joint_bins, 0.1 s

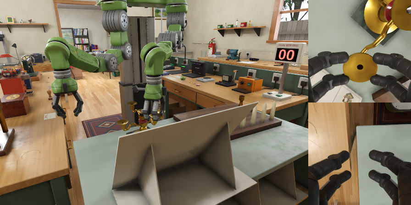R joints 47 -13 76 50 119 148 -17, 372 -509 1030, 0 0 -100, 0 100 0, 29, tips 18 -23 147, 18 22 147, -18 22 147, -18 -22 147. L joints -41 50 25 15 35 -110 32, 541 -199 1003, 0 1 -100, -72 70 1, 32, tips 18 25 130, 18 -23 130, -18 -23 130, -18 24 130. Torso joints 815. Base. Camera 1176 -513 1321, -85 42 -33, 45 89 -2

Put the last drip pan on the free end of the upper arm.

128 128 128 128 128 128 128 60 128 128 128 128 128 128 128 128 128 128 128 128 128 127 129 128 128 128 128 34 128 130 129 129 124 130 129 124 130 129 133 130 128 128 128 128
